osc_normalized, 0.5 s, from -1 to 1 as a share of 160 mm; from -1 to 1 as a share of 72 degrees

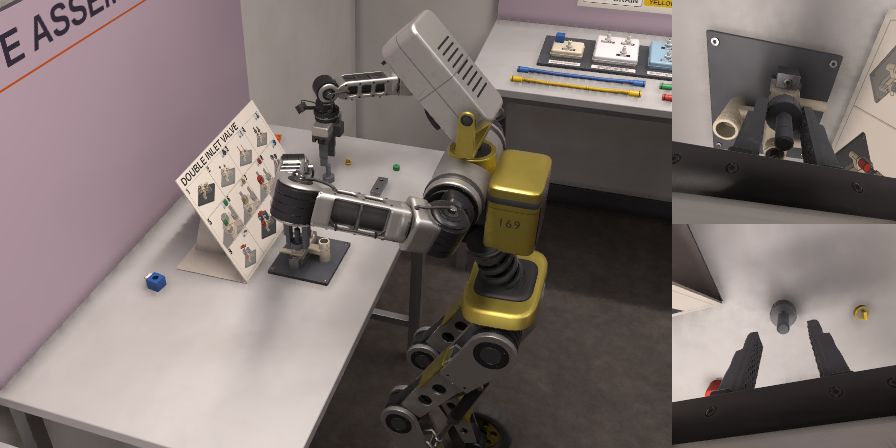R 494 -291 78, 0 0 -100, 1 -100 0, 48. L 423 97 73, 1 0 -100, 100 -4 1, 33. Base. Camera -211 1453 1190, 30 -76 -58, -94 -35 -2

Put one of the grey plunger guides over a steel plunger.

[0.000, 0.000, 0.000, 0.000, 0.000, 0.000, 0.14, 0.000, -0.003, -0.004, 0.003, -0.001, -0.075, 1.00, 0.000, 0.000, 0.000]
